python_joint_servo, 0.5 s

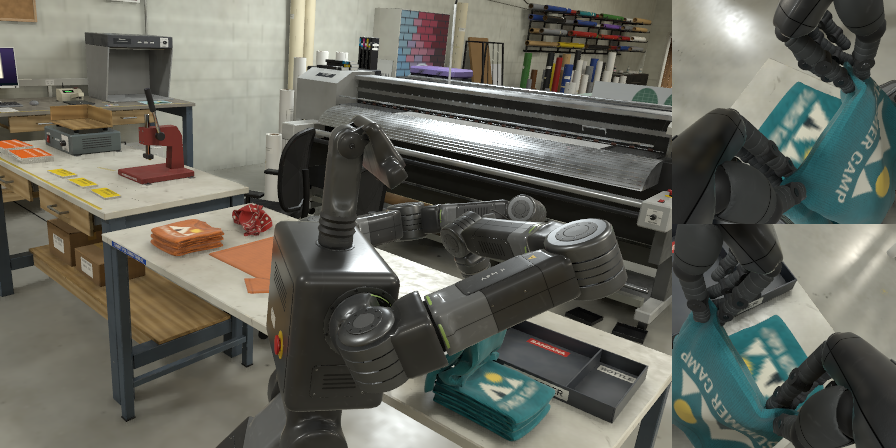R joints 119 9 -98 116 88 -83 138, 347 70 212, -13 30 -94, 88 -41 -25, 0, tips 7 36 124, 21 48 125, 4 55 127, -13 47 122, -27 49 110. L joints 88 37 -70 89 108 -94 -27, 444 139 207, -23 23 -95, -5 97 25, 0, tips 20 -39 124, 21 -55 127, 3 -52 125, -13 -47 121, -28 -49 109. Torso joints 282. Base. Camera -230 -948 778, 23 92 -31, 97 -23 6
right.servo_j([2.082, 0.152, -1.703, 2.018, 1.540, -1.451, 2.402])
right.gripper.move(0.000)
right.move_thumb(0.007, 0.036, 0.124)
right.move_index(0.021, 0.048, 0.125)
right.move_middle(0.004, 0.055, 0.127)
right.move_ring(-0.013, 0.047, 0.122)
right.move_little(-0.027, 0.049, 0.110)
left.servo_j([1.541, 0.649, -1.220, 1.549, 1.882, -1.638, -0.469])
left.gripper.move(0.000)
left.move_thumb(0.020, -0.039, 0.124)
left.move_index(0.021, -0.055, 0.127)
left.move_middle(0.003, -0.052, 0.125)
left.move_ring(-0.013, -0.047, 0.121)
left.move_little(-0.028, -0.049, 0.109)
torso.move(0.282)
base.move(0.000, 0.000, 0.000)

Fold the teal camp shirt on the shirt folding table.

right.servo_j([1.981, 0.311, -1.764, 2.072, 1.438, -1.344, 2.341])
right.move_thumb(0.019, 0.068, 0.111)
right.move_index(0.019, 0.033, 0.118)
right.move_middle(0.005, 0.043, 0.121)
right.move_ring(-0.012, 0.048, 0.122)
right.move_little(-0.028, 0.050, 0.110)
left.servo_j([1.526, 0.496, -1.288, 1.393, 1.814, -1.654, -0.478])
left.move_thumb(0.018, -0.067, 0.111)
left.move_index(0.019, -0.033, 0.117)
left.move_middle(0.004, -0.045, 0.121)
base.move(0.000, 0.000, -0.001)
